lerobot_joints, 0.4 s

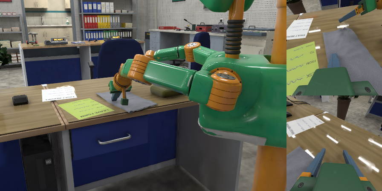R joints 105 56 -119 64 -94 28 -156, 590 -385 170, 80 -10 -59, -13 -99 -1, 60. L joints 101 -11 -115 56 95 -26 24, 509 -175 152, 50 -58 -64, -76 -64 -1, 0. Torso joints 579. Camera 67 771 476, 30 -91 -29, -95 -31 -1
{"right_j1.pos": 105.1, "right_j2.pos": 56.5, "right_j3.pos": -118.8, "right_j4.pos": 63.8, "right_j5.pos": -94.3, "right_j6.pos": 27.5, "right_j7.pos": -155.6, "right_grip.pos": 75, "left_j1.pos": 100.6, "left_j2.pos": -10.6, "left_j3.pos": -114.6, "left_j4.pos": 55.5, "left_j5.pos": 94.9, "left_j6.pos": -26.4, "left_j7.pos": 24.0, "left_grip.pos": 0, "t1.pos": 579.0}

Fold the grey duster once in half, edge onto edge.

{"right_j1.pos": 108.8, "right_j2.pos": 58.3, "right_j3.pos": -120.5, "right_j4.pos": 69.7, "right_j5.pos": -101.3, "right_j6.pos": 29.8, "right_j7.pos": -147.4, "right_grip.pos": 75, "left_j1.pos": 104.1, "left_j2.pos": -8.0, "left_j3.pos": -113.6, "left_j4.pos": 60.7, "left_j5.pos": 95.5, "left_j6.pos": -28.9, "left_j7.pos": 24.4, "left_grip.pos": 0, "t1.pos": 578.9}
